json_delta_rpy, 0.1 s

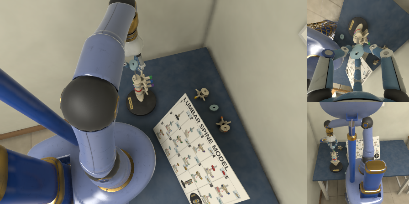R 232 330 353, 0 -1 -100, 100 -4 0, 34, tips 0 -25 147, 21 12 146, -23 13 147. Base. Camera 208 -142 1001, 8 41 -91, 97 -25 -3

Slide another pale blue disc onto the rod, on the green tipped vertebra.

{"arm": {"position": {"x": -0.1, "y": 0.2, "z": -2.3}, "grip": 0.14}}
